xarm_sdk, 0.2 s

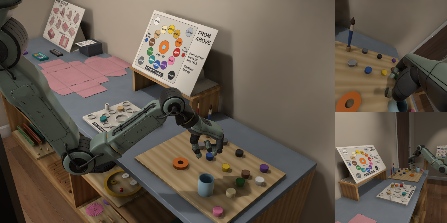R 640 141 111, 4 1 -100, 97 24 4, 20, tips 19 29 148, 20 83 150, 8 52 90, -13 48 80. Base. Camera 554 -798 831, -5 86 -51, 100 7 2
arm.set_servo_cartesian([639.6, 141.5, 111.3, 177.8, -0.2, 104.1])
arm.set_gripper_position(148)
arm.move_thumb(19.2, 28.7, 148.2)
arm.move_index(20.1, 83.4, 150.0)
arm.move_middle(7.5, 52.4, 89.6)
arm.move_ring(-13.3, 48.2, 79.5)
base.move(0.0, 0.0, 0.0)

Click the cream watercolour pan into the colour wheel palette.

arm.set_servo_cartesian([647.8, 131.1, 119.8, 177.8, -0.2, 104.3])
arm.set_gripper_position(160)
arm.move_thumb(19.2, 27.7, 149.2)
arm.move_index(19.5, 83.7, 150.0)
arm.move_middle(7.4, 52.6, 90.0)
arm.move_ring(-13.3, 48.2, 79.6)
base.move(0.2, 0.0, 0.0)
